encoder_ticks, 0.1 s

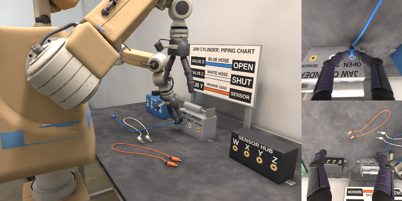R joints 135 -8 -114 65 -84 51 66, 403 -68 290, 0 0 -100, 0 100 0, 126, tips 0 -74 146, 0 74 147. L joints 94 9 -106 61 -64 -10 53, 580 166 59, 41 1 -91, -2 100 0, 6, tips 0 12 145, 0 -11 146. Torso joints 481. Base. Camera -28 -675 426, 46 85 -25, 88 -48 1
3583,1955,746,2790,1094,2631,2804,126,0,-74,146,0,74,147,3119,2155,844,2743,1324,1934,2656,6,0,12,145,0,-11,146,481,0,0,2048

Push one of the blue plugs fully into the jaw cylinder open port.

3583,1954,745,2788,1095,2633,2803,126,0,-74,146,0,74,147,3116,2147,840,2719,1334,1939,2644,0,0,-12,132,0,22,126,481,0,0,2048
